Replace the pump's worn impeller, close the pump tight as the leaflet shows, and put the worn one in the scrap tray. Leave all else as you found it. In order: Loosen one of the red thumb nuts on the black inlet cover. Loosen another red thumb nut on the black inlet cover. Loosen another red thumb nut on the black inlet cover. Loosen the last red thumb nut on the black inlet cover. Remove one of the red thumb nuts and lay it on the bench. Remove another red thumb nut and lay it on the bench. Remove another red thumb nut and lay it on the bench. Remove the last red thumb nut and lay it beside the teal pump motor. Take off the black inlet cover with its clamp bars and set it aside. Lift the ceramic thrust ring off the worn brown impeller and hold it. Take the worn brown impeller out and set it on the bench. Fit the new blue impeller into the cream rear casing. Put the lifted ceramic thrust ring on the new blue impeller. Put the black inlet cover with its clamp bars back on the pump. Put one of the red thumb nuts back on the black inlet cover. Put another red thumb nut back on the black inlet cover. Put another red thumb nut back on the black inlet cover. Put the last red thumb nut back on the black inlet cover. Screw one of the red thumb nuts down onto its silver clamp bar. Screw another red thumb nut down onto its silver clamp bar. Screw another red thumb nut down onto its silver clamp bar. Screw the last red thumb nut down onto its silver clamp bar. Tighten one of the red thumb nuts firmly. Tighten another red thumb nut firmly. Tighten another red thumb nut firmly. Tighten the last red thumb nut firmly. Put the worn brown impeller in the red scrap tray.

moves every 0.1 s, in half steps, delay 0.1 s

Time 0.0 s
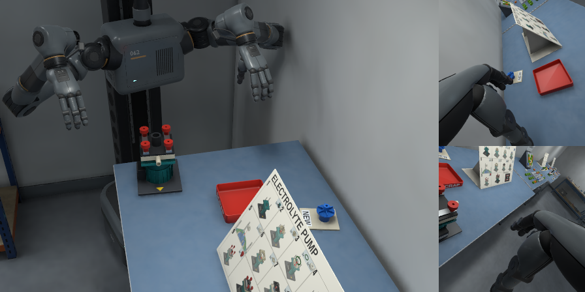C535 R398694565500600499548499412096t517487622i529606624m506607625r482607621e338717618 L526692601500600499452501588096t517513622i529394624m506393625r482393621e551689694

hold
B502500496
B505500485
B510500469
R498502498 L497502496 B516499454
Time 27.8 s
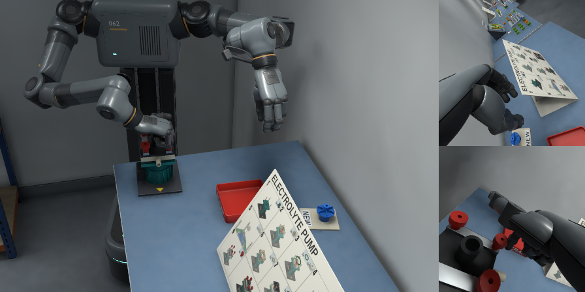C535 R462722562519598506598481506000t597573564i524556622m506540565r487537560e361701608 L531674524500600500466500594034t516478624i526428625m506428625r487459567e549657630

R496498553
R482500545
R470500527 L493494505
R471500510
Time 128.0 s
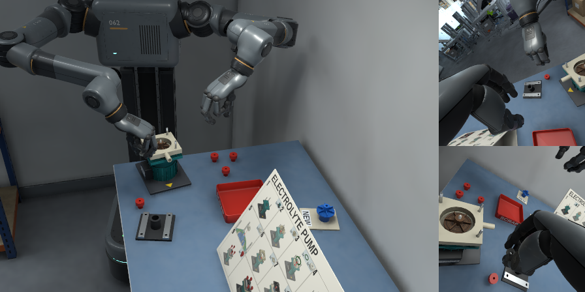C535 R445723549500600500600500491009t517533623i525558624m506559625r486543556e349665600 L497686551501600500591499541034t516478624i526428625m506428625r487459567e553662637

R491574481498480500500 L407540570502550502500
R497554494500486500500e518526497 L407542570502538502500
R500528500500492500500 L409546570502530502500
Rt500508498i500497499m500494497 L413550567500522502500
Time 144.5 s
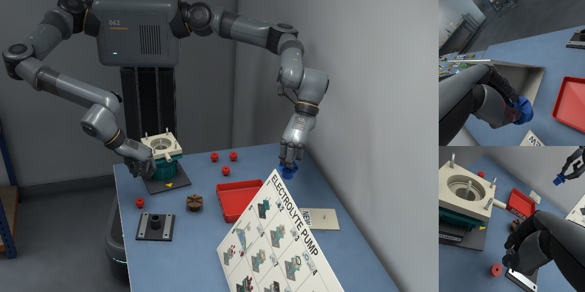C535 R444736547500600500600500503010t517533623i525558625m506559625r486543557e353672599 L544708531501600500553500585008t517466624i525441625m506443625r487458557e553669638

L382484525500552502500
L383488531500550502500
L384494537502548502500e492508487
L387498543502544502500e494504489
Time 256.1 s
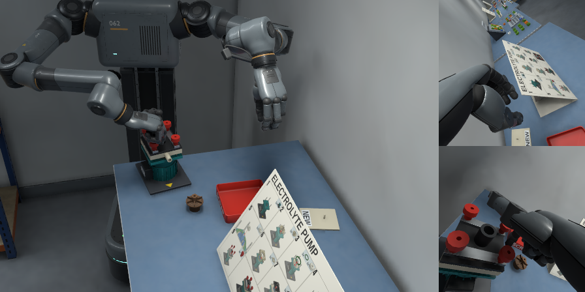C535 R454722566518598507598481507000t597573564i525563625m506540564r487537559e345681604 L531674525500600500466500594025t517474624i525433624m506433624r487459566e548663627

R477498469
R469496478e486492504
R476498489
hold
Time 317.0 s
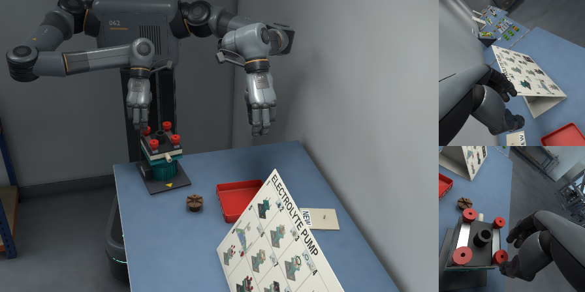C535 R441713583500600500491500400036t517521624i526573624m506573625r487541566e350671600 L521682527501600500485500599038t517480624i526426624m506426624r487459566e550666632

R418474425502488500500e411468541 L417584524500552502500
R409478431500482500500e403474557 L421588524500552502500
R402482440500478500500e399470571 L427592523502552502500
R397484446500470498500 L432596520500552500500
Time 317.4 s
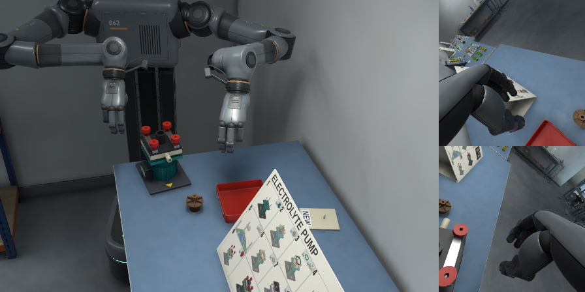C535 R425708569500600500500500400036t517521624i526573624m506573625r487541566e335666608 L506698532500600500518500598038t517480624i526426624m506426624r487459566e551671634

R396486453500462498500 L438602519500552502500
R397486473500456500500 L446606518500552502500
R402488490500452500500 L456608515500552502500
R422490491498454498500 L467606511500548502500
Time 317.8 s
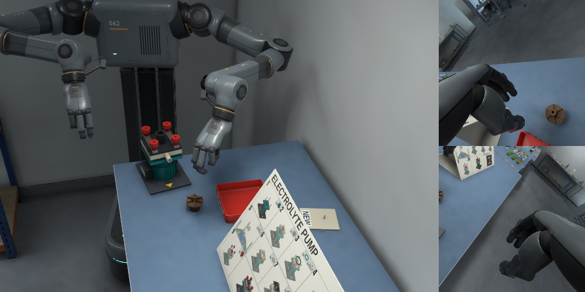C535 R403705560500600501527501404036t517521624i526573624m506573625r487541566e316658628 L492720536500600500555500583038t517480624i526426624m506426624r487459566e549680634

R445492486498462498500 L477600509500544500500
R472496486500478500500 L488584504500536500500e482524486
L496562501500526500500
L500530500498514500500
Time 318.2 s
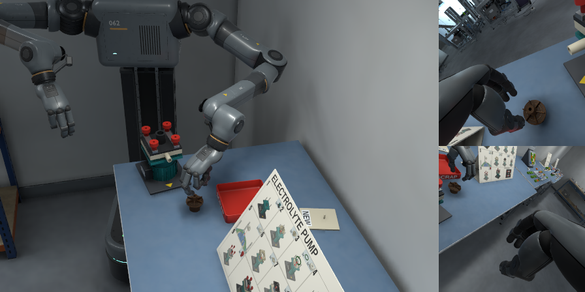C535 R390703558500600500552500415036t517521624i526573624m506573625r487541566e310652640 L487742538500600501579500561038t517480624i526426624m506426624r487459566e545688631

R500498502500500500500 L500508502
R501498504 L500498502500500500500
hold
hold
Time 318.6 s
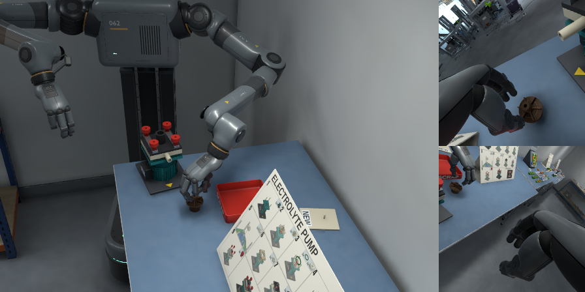C535 R390703558500600500552500415036t517521624i526573624m506573625r487541566e310652640 L487745538500600500583500556038t517480624i526426624m506426624r487459566e544690631

hold
hold
R500502500
hold
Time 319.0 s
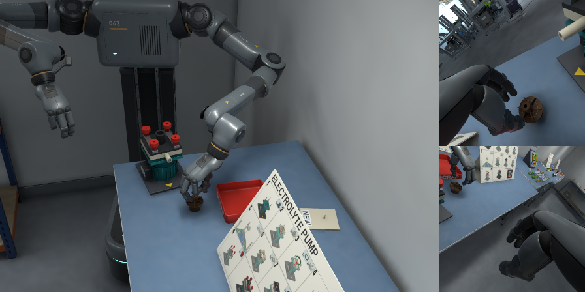C535 R390703558500600500552500415036t517521624i526573624m506573625r487541566e310652640 L487746538500600500583500556038t517480624i526426624m506426624r487459566e544690631

hold
hold
L497510507t500493500i500504500m500505500
L492518515
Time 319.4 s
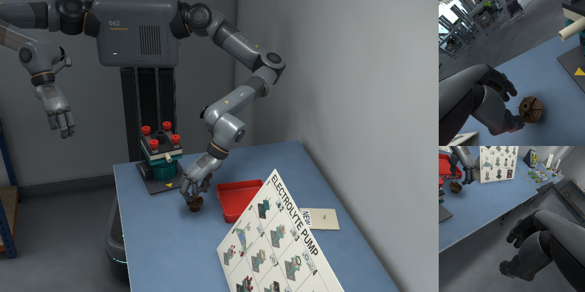C535 R390703557500600500552500415036t517521624i526573624m506573625r487541566e310653640 L486746538500600500583500556038t517480624i526426624m506426624r487459566e544690631

L488520518t500493500i500504500
L490518514t500495500i500504500m500505500
L495518509t500496500i500504500m500505500
L498514502t500496500i500504500m500505500
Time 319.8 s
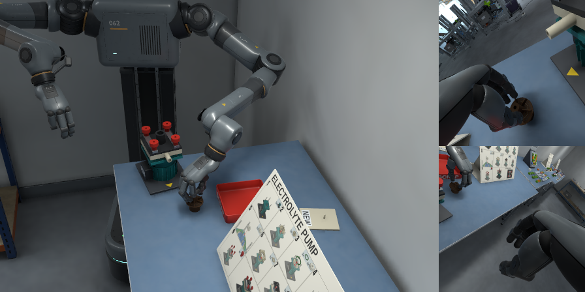C535 R390703558500600500552500415036t517521624i526573624m506573625r487541566e310653640 L484750541500600500583500556024t517472624i526431624m506432624r487459566e544691632

L500506500t500495500i500504500m500505500
L500502500t500495500i500504500m500505500
Lt500495500i500504500m500505500
L500502500500498500500i500504500m500505500
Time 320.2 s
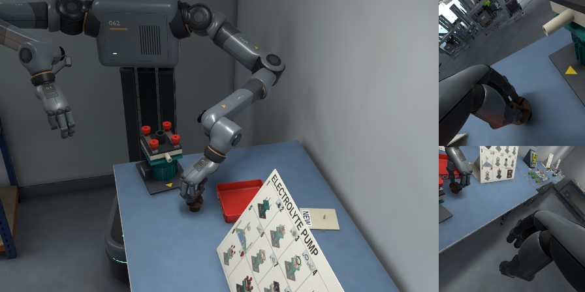C535 R390703558500600500552500415036t517521624i526573624m506573625r487541566e310653640 L484751541500600500583500556015t517468624i525436624m506438625r487459566e544692633

Lt500500499i500504500m500500499
Li500504500m500499499
Li500504500
Lt500499500i500504500
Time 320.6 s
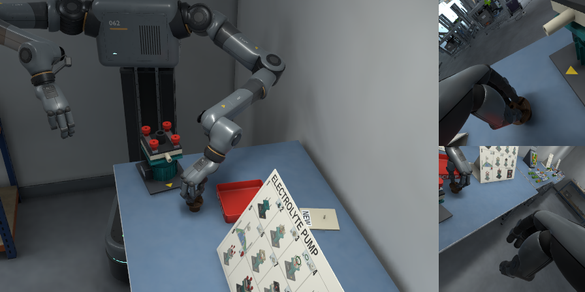C535 R390703558500600500552500415036t517521624i526573624m506573625r487541566e310653640 L484751541500600500583500556012t517468624i525441625m506438624r487459566e544692633

L500496500i500501500
L500476500t501493498i500502499m500502499
L506454499500502500500t501487496i500505498m500505498r500500497
L531438502500510500500t502484494i499507497m500508497
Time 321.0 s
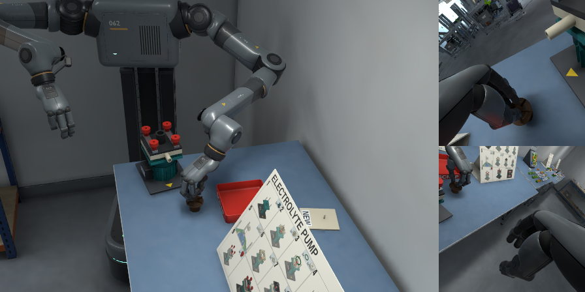C535 R390703557500600500552500415036t517521624i526573624m506573625r487541566e310653640 L485748541500600500583500556008t517465623i524443624m506439624r487459566e544691633

L560438507500516500500t501489496m500506498r500500497
L593456511500520500500t499507503i500498501m500498502r500500503
L613480512502522500500t499506504i500500502m500499503
L615498511502522502500t500504503m500500502
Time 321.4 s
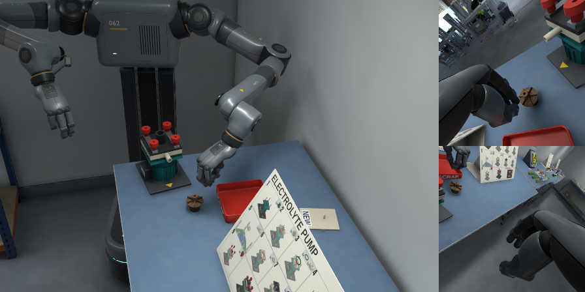C535 R390703558500600500552500415036t517521624i526573624m506573625r487541566e310653640 L503737543501600500590499544002t517461623i524444624m506443624r487460566e550683637

L607506511500520502500t500498501i500504500m500503501r500500501
L582516508500516500500t500495500m500505500
L555520506502510500500
L527514504502506500500t501494498i500504499m500502499r500500499
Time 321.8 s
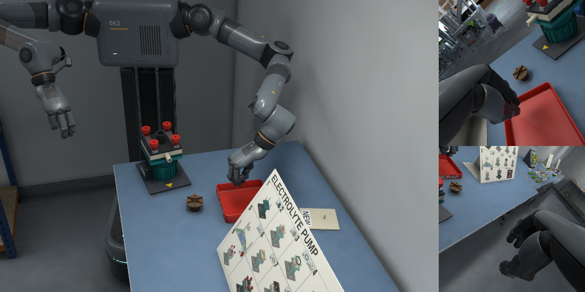C535 R390703558500600500552500415036t517521624i526573624m506573625r487541566e310653640 L521740545499600500594501533000t517460624i524447625m506447625r487459567e550683638

Lt502488496i499507498m500504498r500500497
Lt502484494i499510497m500506497
Lm500506497r500500497
L496500499t502487495i499509497r500500498
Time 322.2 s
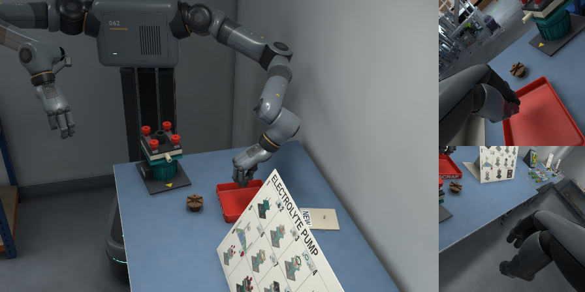C535 R390703557500600500552500415036t517521624i526573624m506573625r487541566e310653640 L522741545500600500595500532000t516457623i524448625m506449623r487459564e550684637

L483500494500496500500t502495497i500501498m500498499r500500499
L464498491500492500500t501511500i501488500m500486501r500500502
L442498490500488498500t501522500i502480500m500478501r500500504e499496496
L425498487500486498500t500523501m500480501
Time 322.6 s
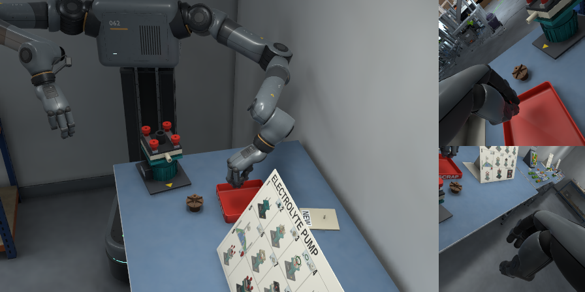C535 R390703557500600500552500415036t517521624i526573624m506573625r487541566e310653640 L517740544500600500593500536002t517461622i524443625m506442623r487460564e550684637

L413500483500482500500i501487500m500488501
L404502482500480500500
L411508483498482500500
L423514485498484500500
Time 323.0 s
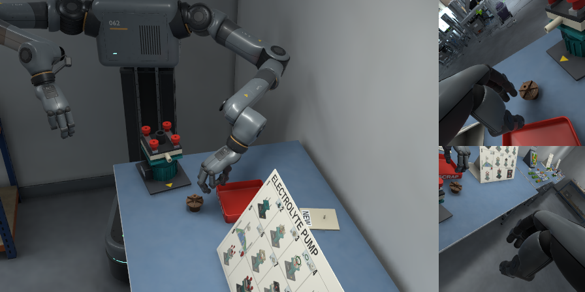C535 R390703558500600500552500415036t517521624i526573624m506573625r487541566e310652640 L497741540501600501588499548038t517480623i526426625m506426625r487459567e547685634

L444522490498488500500
L465526493498492500500
L486518498500494500500
hold
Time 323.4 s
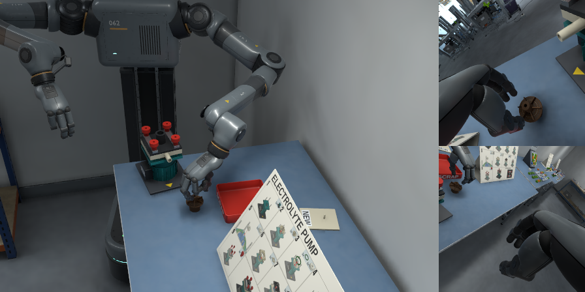C535 R390703557500600500552500415036t517521624i526573624m506573625r487541566e310652640 L486745538500600500584499555039t517481623i526426625m506426625r487459567e544690631

hold
hold
L500500500
L499506504t500495501i499506500m500506500
L494514511
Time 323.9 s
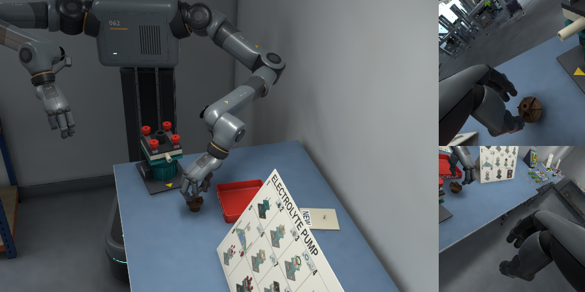C535 R390703558500600500552500415036t517521624i526573624m506573625r487541566e310652640 L487746538501600500583499556039t517481623i526426625m506426625r487459567e544690631

L490518516t500495500i499506500m500506500
L490520516t500494500i499506500m500506500
L494520511t500494500i499506500m500506500
L497516505t500495500i499506500m500506500
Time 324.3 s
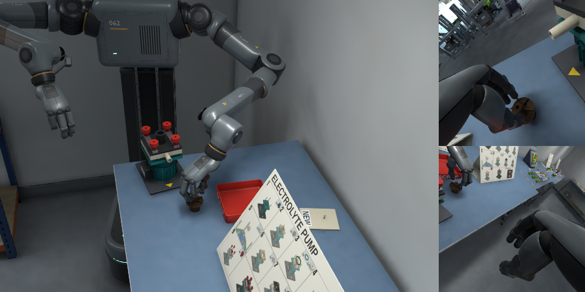C535 R390703558500600500552500415036t517521624i526573624m506573625r487541566e310652640 L485749541501600500583499556026t517475624i525433625m506433625r487459567e544691632

L500510500t500495500i499507500m500506500
Lt500494500i499507500m500506500
Li499507500m500506500
L500502500500498500500t500494499i499507499m500500499
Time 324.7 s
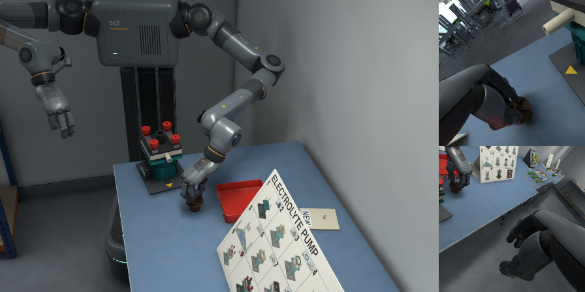C535 R390703558500600500552500415036t517521624i526573624m506573625r487541566e310652640 L484751541501600500583499556013t517469624i525441625m506440625r487459567e544692633

Li500503498m500503498
Lt501488496i500505497m500506497r500500498
L500502502500498502500t502482494i499508496m500510496r500500497
Lt502481494i499509497
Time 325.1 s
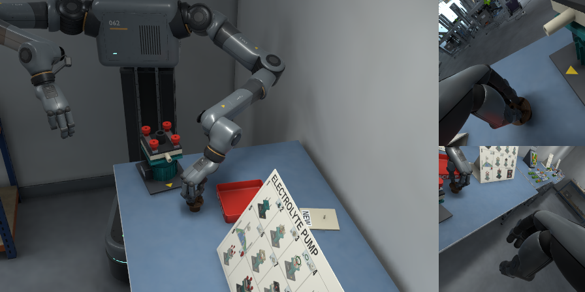C535 R390703558500600500552500415036t517521624i526573624m506573625r487541566e310652640 L484751541501600500583499556010t516468624i524443625m506440625r487459566e544692633

L500502500t502483494m500510495r500500497
Lr500500497
hold
Lr500500497
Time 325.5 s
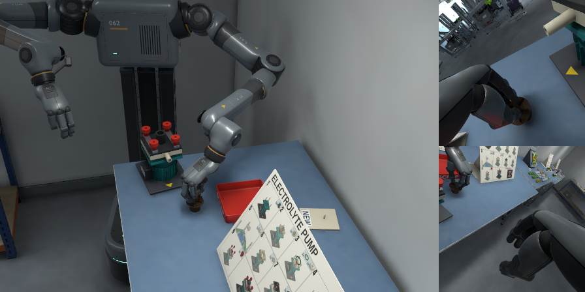C535 R390703558500600500552500415036t517521624i526573624m506573625r487541567e310652640 L484751541500600500582500557008t516467623i524444625m506441625r487459561e544692633

hold
L500500500
L500498500r500499497
L500492500
L500486500
L500486500
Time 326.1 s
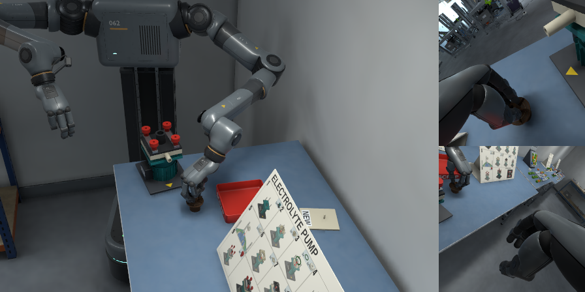C535 R390703557500600500552500415036t517521624i526573624m506573625r487541566e310652640 L484751541500600500582500557008t516467623i524444625m506441625r487458558e544692633

L500492500r500499499
L500496500
hold
hold
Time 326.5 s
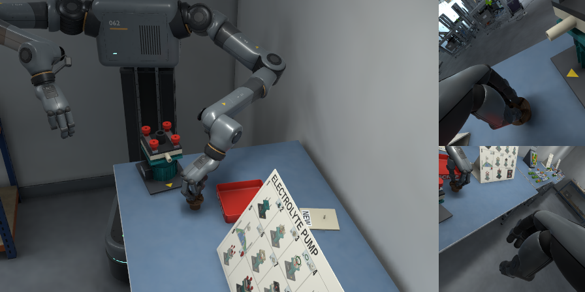C535 R390703557500600500552500415036t517521624i526573624m506573625r487541566e310652640 L485749541500600500582500557008t516467623i524444625m506441625r486457556e544692633

L500480500
L502460502
L514452502500504500500
L531454504500510500500e515468504
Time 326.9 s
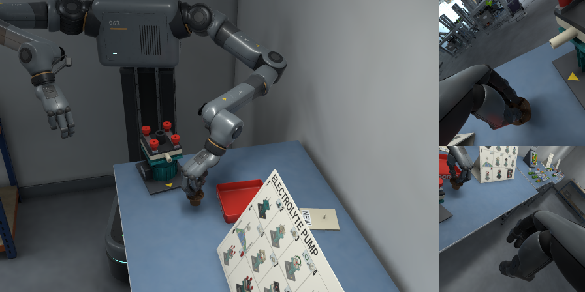C535 R390703557500600500552500415036t517521624i526573624m506573625r487541566e310652640 L485744542500600500582500557008t516467623i524444625m506441625r486457556e545690633

L557466506500514500500
L584478508500518500500
L598490510502520500500
L600496509500520500500
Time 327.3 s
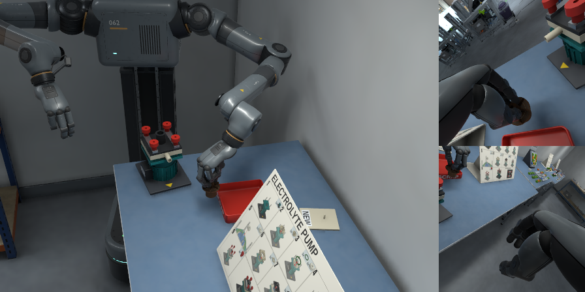C535 R390703557500600500552500415036t517521624i526573624m506573625r487541566e310652640 L502737543500600500589500545008t516467623i524444625m506441625r486457556e550683636

L592502509500518500500
L580508508502516500500
L562514507502512500500
L541518504500508500500
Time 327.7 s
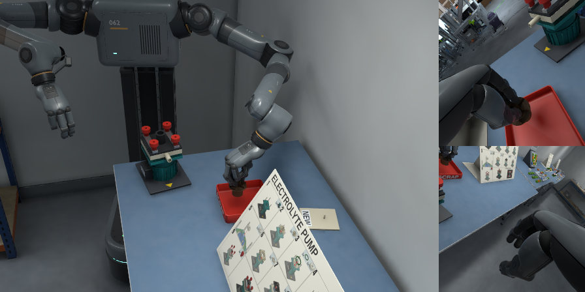C535 R390703558500600500552500415036t517521624i526573624m506573625r487541566e310652640 L518738545500600500594500535008t516467623i524444625m506441625r486457556e551682638

L520512501
L504504501502502498500
hold
hold
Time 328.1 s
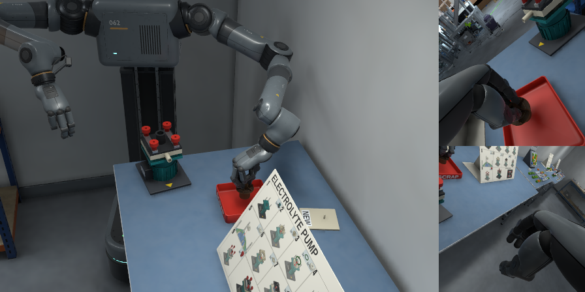C535 R390703557500600500552500415036t517521624i526573624m506573625r487541566e310652640 L522741545500600501595499532008t516467623i524444625m506441625r486457556e550683637

L500516500
L500534500
L500540500
L500536500
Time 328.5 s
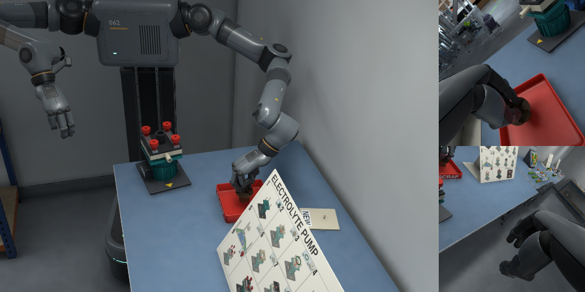C535 R390703558500600500552500415036t517521624i526573624m506573625r487541566e310652640 L522746545500600501595499532008t516467623i524444625m506441625r486457556e549685637

L500526502
L500516502498500500500
hold
L500502500
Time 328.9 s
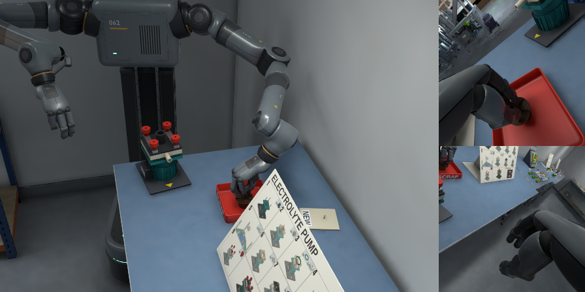C535 R390703557500600500552500415036t517521624i526573624m506573625r487541566e310652640 L522751545500600500595500532008t516467623i524444625m506441625r486457556e548687637

hold
hold
L500502500500498500500t502487496i499506498m500508497
L500502502500494500500t501496499i500502499m500503499
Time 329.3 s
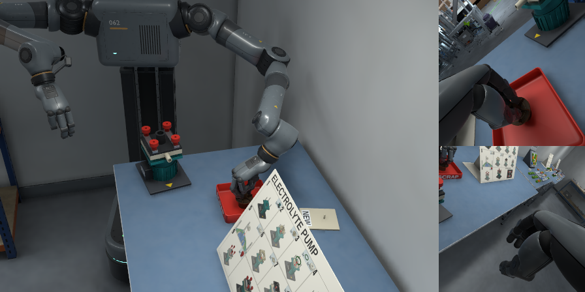C535 R390703558500600500552500415036t517521624i526573624m506573625r487541566e310652640 L522751545500600500595500532008t516467623i524444625m506441625r486457556e548688637

L500502502500494500500t500501500i500499500m500499500e507492505
L500502500500494500500t500501500i500499500m500499500
L500500500500494500500t500502500i500498500m500498500
L500500500500494500500t500502500i500497500m500498500
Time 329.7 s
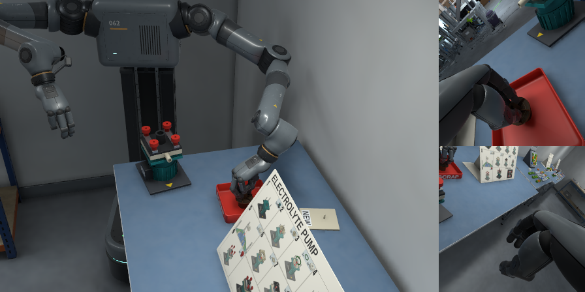C535 R390703558500600500552500415036t517521624i526573624m506573625r487541566e310653640 L522751545500600500593500536011t516469624i524442625m506439625r486457556e549686637

L500496500500496500500t500506500i501492500m500494500r500501502
L500488500500496500500t500512500i501487500m500489500r500501505
L500470500t501516500i502483500m500485500r500502506
L500448500t501510500r500502506
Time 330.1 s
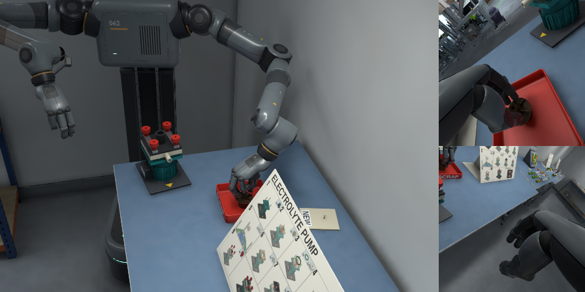C535 R390703557500600500552500415036t517521624i526573624m506573625r487541566e310653640 L522749545500600500592500539029t516477624i525432625m506431625r487459560e550686638

L498420498500504500500t500505500r500501505
L493398497500506500500r500500504
L487392494500508500500
L482396490502508502500
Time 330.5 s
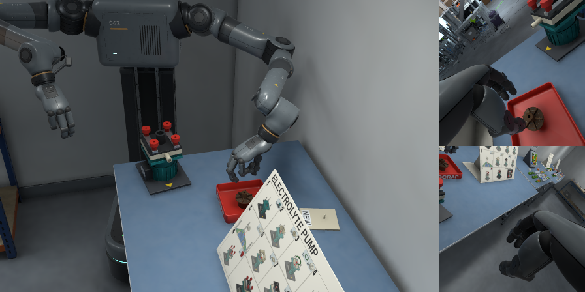C535 R390703558500600500552500415036t517521624i526573624m506573625r487541566e310653640 L521730545501600499593500537046t517485624i526423625m506422625r487460566e552680639

L484414488502508502500e495470479
L486440490
L491468495500502500500
hold
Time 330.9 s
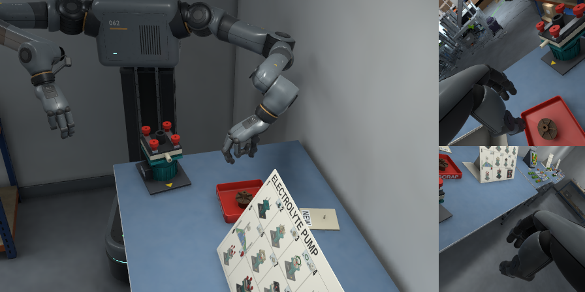C535 R390703557500600500552500415036t517521624i526573624m506573625r487541566e310652640 L518714543500600500595500532046t517485624i526422625m506422625r487460566e551674635

hold
hold
hold
hold
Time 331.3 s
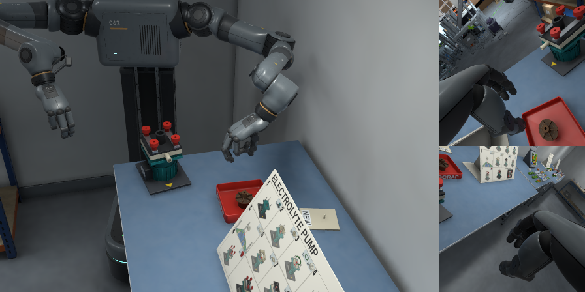C535 R390703558500600500552500415036t517521624i526573624m506573625r487541566e310652640 L518713543500600500595500532046t517485624i526422625m506422625r487460566e551673635

hold
hold
hold
hold
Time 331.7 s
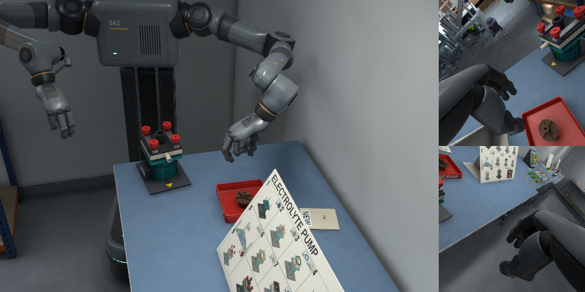C535 R390703558500600500552500415036t517521624i526573624m506573625r487541566e310652640 L518713543500600500595500532046t517485624i526422625m506422625r487460566e551673635

hold
hold
hold
hold
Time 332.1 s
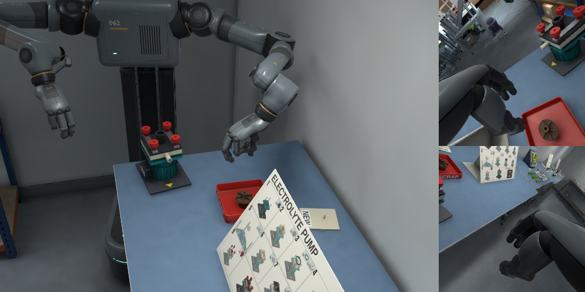C535 R390703558500600500552500415036t517521624i526573624m506573625r487541566e310652640 L518713543500600500595500532046t517485624i526422625m506422625r487460566e551673635

done
